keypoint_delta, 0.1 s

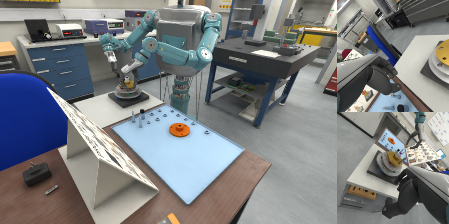R -354 400 1126, 1 100 0, 39 0 -92, 30, tips 16 16 107, 16 78 108, 6 44 74. L -182 351 794, 0 100 -1, 91 1 42, 25, tips 15 -27 124, 24 -67 125, 7 -67 125. Base. Camera 514, 2 53 85, 100 -3 0

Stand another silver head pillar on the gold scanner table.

R500500500498500504502500496t500500500i500500500m500500500 L518515464502500506498500494t500500500i500500500m500500500
